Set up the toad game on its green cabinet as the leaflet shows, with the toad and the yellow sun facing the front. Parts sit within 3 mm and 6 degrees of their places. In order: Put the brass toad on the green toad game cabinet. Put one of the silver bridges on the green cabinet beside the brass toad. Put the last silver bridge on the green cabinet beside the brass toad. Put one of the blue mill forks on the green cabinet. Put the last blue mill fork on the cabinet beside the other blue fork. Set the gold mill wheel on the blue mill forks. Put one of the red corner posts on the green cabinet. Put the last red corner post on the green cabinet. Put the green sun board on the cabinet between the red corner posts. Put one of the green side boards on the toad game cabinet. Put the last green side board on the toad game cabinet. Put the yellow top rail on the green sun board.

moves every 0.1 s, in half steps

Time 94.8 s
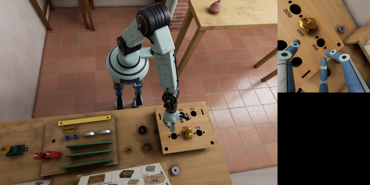C564 R563721303524587457415497447054t500422647i512507647m488507647e519599375

R397518503493504489500t500494498
R395518502493506491500t500494498
R392518503490508492500t500494498
R394520504489510494500
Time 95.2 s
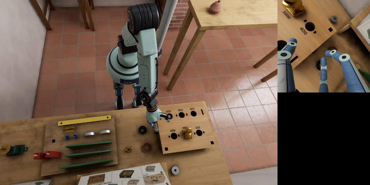C564 R540725303530582451413501450059t500414645i511507647m488507647e509598373

R394522504489510496500t500496498
R395522506487510495500t500495498
R397520509487512495500t500495498
R397520509487514495500
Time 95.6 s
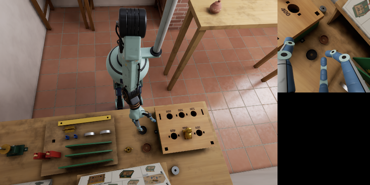C564 R518729304529576441410501457063t500408642i511506647m488507647e499600369

R396522511488512498500t500497499
R396524511488512498500t500498499
R397524513488514498500t500499499
R397524513487514500500t500501500
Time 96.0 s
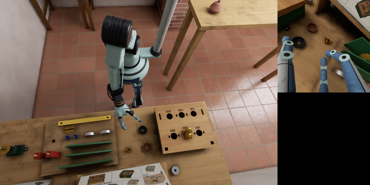C564 R495734306525569432406500466065t500405641i511506647m488507647e485605362

R400524512487512500500
R399526514487514500500t500499500
R398526511488514498500
R399528508488514498500
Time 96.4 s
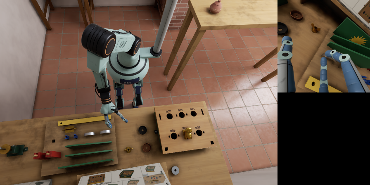C564 R475738308519563425403499474065t500405641i511506647m488507647e467614358

R401532502488514498500t500502501
R409536492488514498500t500501500
R444538473492510499500t500501500
R482538457t500499499
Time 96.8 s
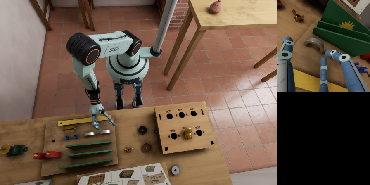C564 R454746306513556418401499483064t500406642i511506647m488507647e453625356

R501532456500502500500
R505522468
R504510484
hold
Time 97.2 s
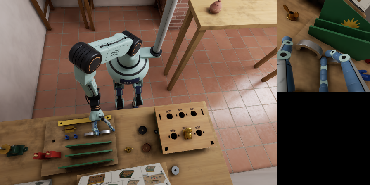C564 R455751298513556418401499484065t500405641i511506647m488507647e454630352

R500500500
hold
R500500500t500513505i498499500m502499500
R504500501t500525506
R506498500
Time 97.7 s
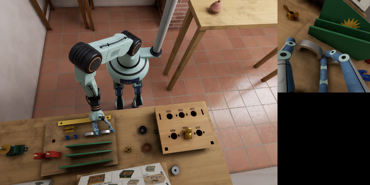C564 R455751299513556418401499484055t500417646i510506647m489506647e454631351

R506498500t500523501
R504500500t500511501i494496497m506496497
R502500501t500517502i486492492m514490492
Rt500522502i480488486m520485485
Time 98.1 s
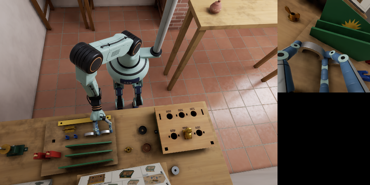C564 R456751299513556418401499484045t500428646i507506646m493508646e455630351

Rt500523502i482488487m517485487
Rm513487489
Ri484488488m515487488
hold
R500498500
R500486500
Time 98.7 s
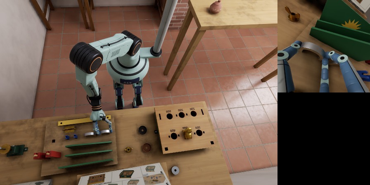C564 R456751299513556418401499484043t500429646i506505646m495507645e455630351

R500470500
R508456501
R522450499
R555452495500502500500
